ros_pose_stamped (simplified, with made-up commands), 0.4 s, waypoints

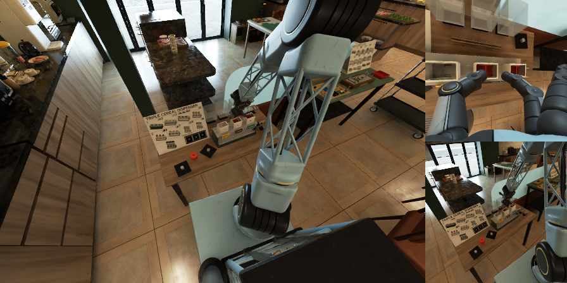R 675 -218 251, 45 -28 -85, 8 -93 35, 29, tips 0 -31 176, 30 122 159, 0 21 178, -30 124 158. Base. Camera 10 182 937, 57 -18 -80, -30 -96 0
pose: {position: {x: 0.6748, y: -0.2183, z: 0.2507}, orientation: {x: 0.958, y: 0.078, z: 0.224, w: 0.163}}
gripper: {position: 0.0293}
thumb: {thumb_x: 0.0000, thumb_y: -0.0311, thumb_z: 0.1760}
index: {index_x: 0.0303, index_y: 0.1224, index_z: 0.1591}
middle: {middle_x: 0.0000, middle_y: 0.0214, middle_z: 0.1778}
ring: {ring_x: -0.0303, ring_y: 0.1238, ring_z: 0.1577}
base: {forward: 0.0000, left: 0.0000, turn_left: 0.000}

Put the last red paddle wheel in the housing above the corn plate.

pose: {position: {x: 0.6734, y: -0.2194, z: 0.2523}, orientation: {x: 0.958, y: 0.077, z: 0.222, w: 0.163}}
gripper: {position: 0.0227}
thumb: {thumb_x: 0.0000, thumb_y: -0.0240, thumb_z: 0.1759}
index: {index_x: 0.0303, index_y: 0.1254, index_z: 0.1561}
middle: {middle_x: 0.0000, middle_y: 0.0218, middle_z: 0.1777}
ring: {ring_x: -0.0303, ring_y: 0.1243, ring_z: 0.1573}
